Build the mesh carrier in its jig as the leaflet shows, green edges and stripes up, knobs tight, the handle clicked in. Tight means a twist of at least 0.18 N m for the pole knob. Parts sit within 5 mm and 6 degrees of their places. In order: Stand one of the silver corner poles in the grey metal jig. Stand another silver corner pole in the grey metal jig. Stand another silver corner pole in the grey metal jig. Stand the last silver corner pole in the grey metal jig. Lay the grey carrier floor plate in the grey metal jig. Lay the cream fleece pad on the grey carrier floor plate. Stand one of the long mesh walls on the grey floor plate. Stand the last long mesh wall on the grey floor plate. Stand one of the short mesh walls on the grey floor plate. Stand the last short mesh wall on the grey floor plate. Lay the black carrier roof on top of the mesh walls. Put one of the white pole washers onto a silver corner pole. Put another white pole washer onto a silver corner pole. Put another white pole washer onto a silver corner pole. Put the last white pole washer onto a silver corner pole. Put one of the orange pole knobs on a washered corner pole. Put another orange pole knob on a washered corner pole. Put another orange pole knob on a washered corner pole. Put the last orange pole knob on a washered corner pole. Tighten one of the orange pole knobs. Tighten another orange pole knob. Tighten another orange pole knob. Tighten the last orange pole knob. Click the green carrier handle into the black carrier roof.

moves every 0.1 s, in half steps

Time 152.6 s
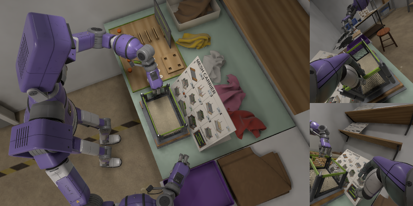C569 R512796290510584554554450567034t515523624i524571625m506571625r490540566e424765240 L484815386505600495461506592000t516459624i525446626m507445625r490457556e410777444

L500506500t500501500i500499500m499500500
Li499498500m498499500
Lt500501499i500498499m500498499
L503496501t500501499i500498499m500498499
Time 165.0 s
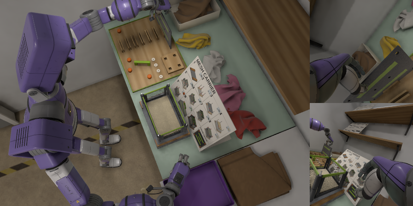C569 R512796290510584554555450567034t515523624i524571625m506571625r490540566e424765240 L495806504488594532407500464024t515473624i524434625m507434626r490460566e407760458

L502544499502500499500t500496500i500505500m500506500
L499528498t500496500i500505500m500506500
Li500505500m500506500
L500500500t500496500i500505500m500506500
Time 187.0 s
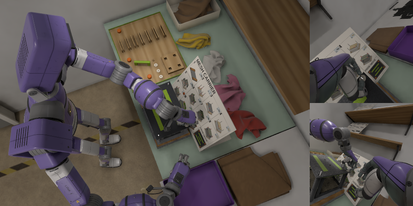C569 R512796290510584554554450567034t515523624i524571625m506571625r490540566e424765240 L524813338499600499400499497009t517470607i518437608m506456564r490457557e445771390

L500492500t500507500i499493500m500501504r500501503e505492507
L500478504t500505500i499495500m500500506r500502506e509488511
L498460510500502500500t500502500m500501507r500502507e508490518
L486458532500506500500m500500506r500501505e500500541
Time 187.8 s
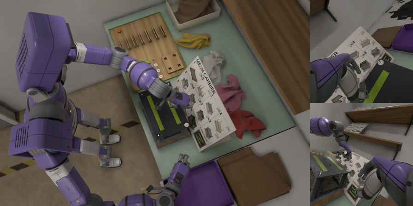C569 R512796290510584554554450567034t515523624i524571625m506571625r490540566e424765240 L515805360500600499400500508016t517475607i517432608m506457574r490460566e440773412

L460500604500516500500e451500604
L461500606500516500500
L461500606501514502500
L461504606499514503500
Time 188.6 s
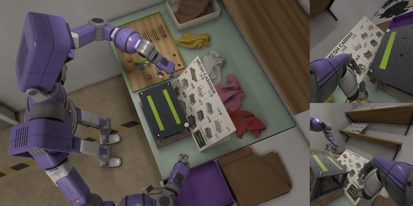C569 R512796290510584554554450567034t515523624i524571625m506571625r490540566e424765240 L498808405500600499405501532016t517474607i517432608m506456574r490459566e414767450

L465554589501520502500
L468566582501520502500
L469570579500520500500
L471570578500520500500
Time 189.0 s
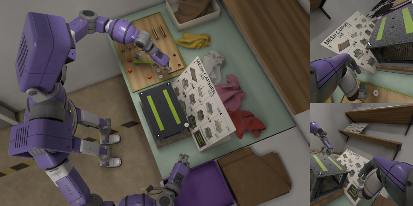C569 R512796290510584554555450567034t515523624i524571625m506571625r490540566e424765240 L491822423500600500411500546016t517474607i517432608m506456574r490459566e402762458

L471572578500522500500
L469572579500522500500
L471568580500520500500
L477564567500516500500
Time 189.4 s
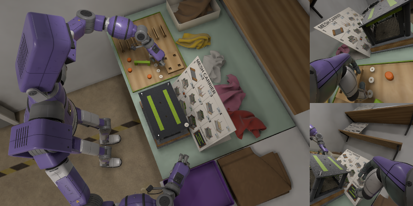C569 R512796290510584554554450567034t515523624i524571625m506571625r490540566e424765240 L485837440500600499419500559016t517474607i517432608m506456574r490459566e399762459

L484558544502512499500
L494538522502508499500
hold
L500502500
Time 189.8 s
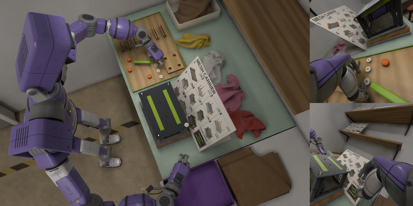C569 R512796290510584554554450567034t515523624i524571625m506571625r490540566e424765240 L484844445500600499422500563016t517474607i517432608m506456574r490459566e400766456

hold
L500500500
L502508499
L504526498
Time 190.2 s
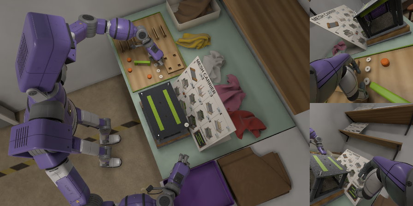C569 R512796290510584554554450567034t515523624i524571625m506571625r490540566e424765240 L484845445500600500422500563016t517474607i517432608m506456574r490459566e400767456

L503536497
L503536497
L501526497t500495500i500506500
L500512500
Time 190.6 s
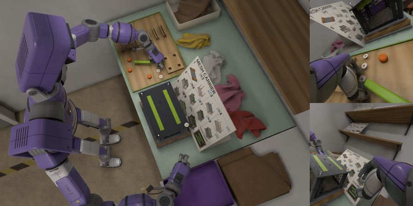C569 R512796290510584554555450567034t515523624i524571625m506571625r490540566e424765240 L484852444500600499422500563012t517472607i517434608m506456574r490459566e403771452

L500504500i501506500
Li501506500
Lt500503500i501506500
Li501506500
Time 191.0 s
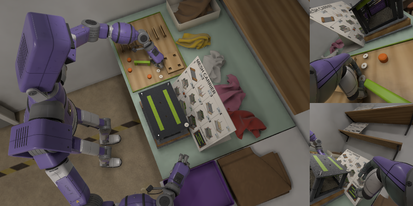C569 R512796290510584554554450567034t515523624i524571625m506571625r490540566e424765240 L484852444500600500422500563009t517472607i518440609m506456574r490459566e403771452

Lt500499499i500502498m500500499
Lt500495498i500501498m500500497r500500497
hold
Lt501495498i501504498m500500497r500500497
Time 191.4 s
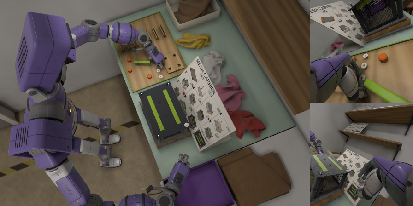C569 R512796290510584554555450567034t515523624i524571625m506571625r490540566e424765240 L484852444500600500422500563007t517470606i518439608m506456572r490459563e403771452

L500496500i501506498m500500497r500500497
L500488500m500500497
L500472496500498500500t500497498m500500497r500500497
L501454491e488470527
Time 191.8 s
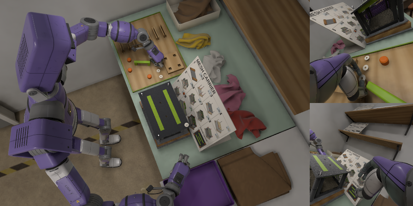C569 R512796290510584554554450567034t515523624i524571625m506571625r490540566e424765240 L484848443500600500421500562007t518469607i518439609m506456568r490459560e401769453

L501444478498494501500i501506497m500500497r500499498
L504434453494488501500
L501434432492486501500
L502434425491484504500m500499498r500499499
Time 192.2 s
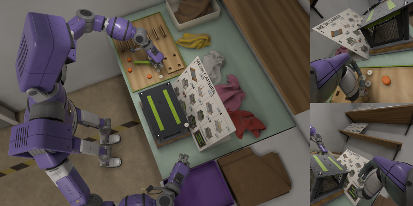C569 R512796290510584554554450567034t515523624i524571625m506571625r490540566e424765240 L485834432499600496417502555007t518469607i518439609m506456565r490458558e398762459

L503432422489482505500
L504432424491480504500
L506432423490480502500
L510430422488482503500
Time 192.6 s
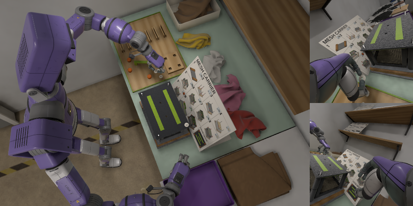C569 R512796290510584554554450567034t515523624i524571625m506571625r490540566e424765240 L486819415498599489409503542007t518469607i518439609m506455564r490458558e398759461

L508434423489482505500
L505436420491482504500
L504448413490482502500
L506468404490484502500
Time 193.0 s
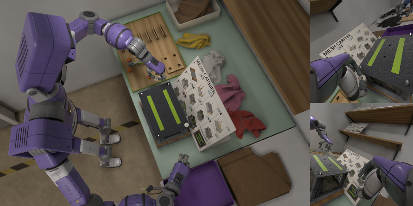C569 R512796290510584554554450567034t515523624i524571625m506571625r490540566e424765240 L487806396498598481404504529007t518469607i518439609m506455564r490458558e403763457

L507482399493486503500
L504494398493486503500t499498498
L502500394494486501500
L500504395494488502500
